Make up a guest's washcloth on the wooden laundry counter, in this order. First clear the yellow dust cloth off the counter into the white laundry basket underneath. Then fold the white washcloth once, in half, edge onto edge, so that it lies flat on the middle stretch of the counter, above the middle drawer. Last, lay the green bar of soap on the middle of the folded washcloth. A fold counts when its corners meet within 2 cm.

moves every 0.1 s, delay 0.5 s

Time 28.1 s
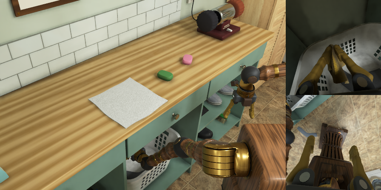C537 R607698470500600500600500499100e678626452 L481798519450526583586500551004e547723446

hold
hold
hold
hold
hold
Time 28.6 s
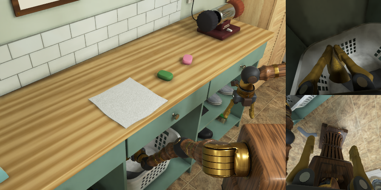C537 R607698470500600500600500499100e678626452 L481798519450526583586500552004e547723446

hold
hold
hold
hold
hold
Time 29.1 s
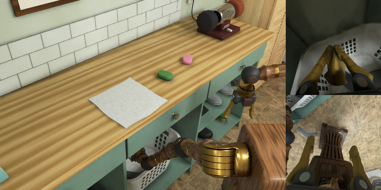C537 R607698470500600500600500499100e678626452 L481798519450526583586500552004e547723446

hold
hold
hold
hold
hold
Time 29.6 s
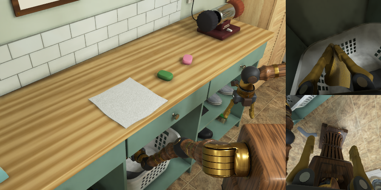C537 R607698470500600500600500499100e678626452 L481798519450526583586500552004e547723446

hold
hold
hold
hold
L501497498500499500540
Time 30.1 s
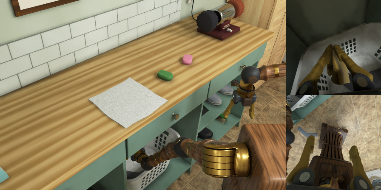C537 R607698470500600500600500499100e678626452 L481798519450526583586500552004e547723446

L500497497500500500540
L501497497500500500540
L501497497500500500540
L501497497500500500535
hold
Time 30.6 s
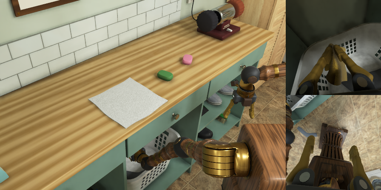C537 R607698470500600500600500499100e678626452 L481798519450526583585500552004e547723446

hold
L504494484503499502500
L510489464507496506500e516501504
L516484445511494509500
L519480436514493511500
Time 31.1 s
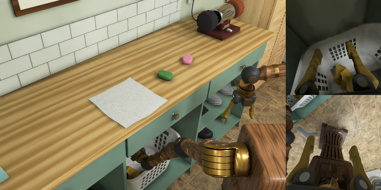C537 R607698470500600500600500499100e678626452 L481798519450526583585500552078e547723446

L519480433514493511500
L519480433515493512500
L519480432515493512500
L519480432515493512500
L519480431515493512500
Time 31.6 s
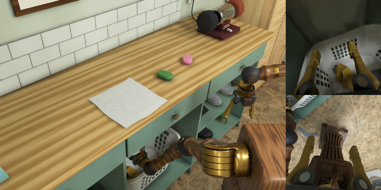C537 R607698470500600500600500499100e678626452 L483796510446518582584501555080e553722448

L519480432515493512500e508515484
L518478433514492511500e505513486
L516475436513490511500e507509490
L510467442510485507500e518497501
L503457449505477502500
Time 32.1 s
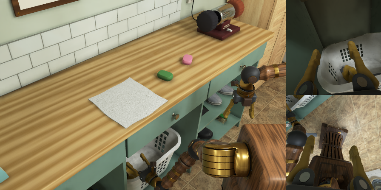C537 R607698470500600500600500499100e678626452 L491788481437493578578502563080e564727445

L497446456502471498500
L494440459500467495500
L494439460500466494500
L493438460499466494500e495428542
L494438460499466494500e487424537
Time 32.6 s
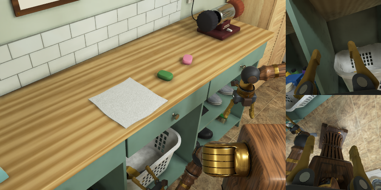C537 R607698470500600500600500499100e678626452 L498778454431470565568500573080e569731440

L493438459499466494500e480419532
L494439459499466494500e475415525
L495439459499466494500
L497452467499472495500
L499472480500483497500
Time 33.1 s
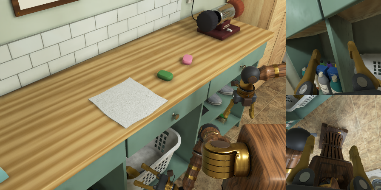C537 R607698470500600500600500499100e678626452 L496754436407476529530498595080e574709457

hold
hold
L499499498
hold
R500498499 L500498498
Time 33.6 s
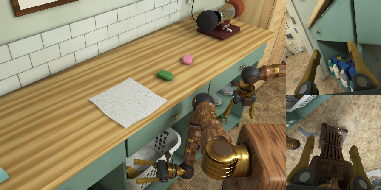C537 R607698470500600500600500499100e678626452 L494728420403485483483500598080e565675467

R500494499e499504505 L500495499e500492500
R500489499e499498505 L500489499e500486500
R500483498e499491506 L500483499e499480500
R500478498e498486506 L500478498e500475500
R500472498e499482505 L500473498e501470500
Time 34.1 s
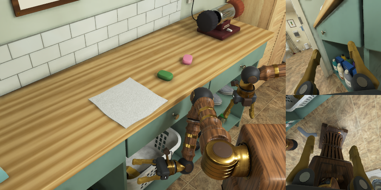C537 R607698470500600500600500499100e678626452 L493726418404486477476500597080e563671467

R500467499e499480504 L500469498e502466500
R500467499e499480504 L500468499e502465500
R500470499e499481505 L500471499e502468500
R500472498e498481505 L500471499e502469500
R500474498e498482506 L499474498e501471500
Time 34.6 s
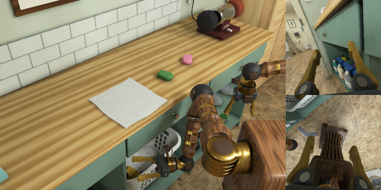C537 R607693470500600500600500499100e679621452 L494721418404486477476500597080e562665467

R500472498e498481505 L500472498e501469500
R500473498e498482506 L500474498e501470500
R500472499e498482506 L500473499e502469500
R500472498e498482506 L500472498e502469500
R500473499e498482506 L499473499e501470500
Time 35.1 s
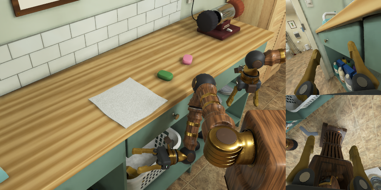C537 R607680470500600500600500499100e679609451 L494708419404486477476500597080e563653467

R500473498e498482506 L500473498e501470500
R500473498e498482506 L500474499e501470500
R500473498e498482506 L500473498e501469500
R500472499e498481505 L500472498e501468500
R500472499e498482505 L500473498e501469500
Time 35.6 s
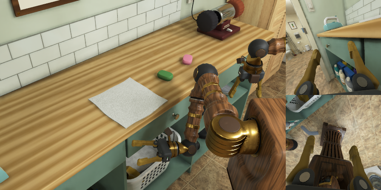C537 R607668470500600500600500499100e679598451 L494696418404486477476500597080e563641467

R500474498e498483506 L500475498e501470500
R500473498e498483506 L500474499e501470500
R500473498e498483506 L499474498e502469500
R500473498e498483506 L499473498e502469500
R500474498e498484506 L500475498e502471500
